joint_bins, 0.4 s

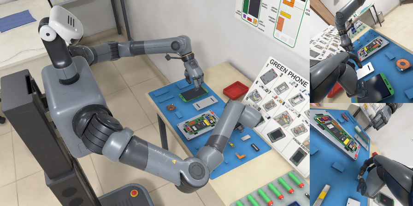R joints 43 46 -45 84 85 -54 -57, 652 -151 17, 23 0 -97, 16 99 4, 0, tips 17 35 108, 25 56 109, 6 44 67, -13 41 59. L joints 44 48 -38 96 89 -73 -43, 583 124 86, 0 0 -100, -11 99 0, 22, tips 17 -19 108, 26 -73 110, 6 -44 75, -13 -40 67. Torso joints 681. Base. Camera 71 -787 981, 23 69 -69, 91 -41 -11

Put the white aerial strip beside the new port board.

120 131 118 177 93 134 181 0 128 128 128 128 128 128 128 128 128 128 128 128 128 128 128 128 128 128 128 60 128 128 128 128 128 128 128 128 128 128 128 128 128 128 128 128
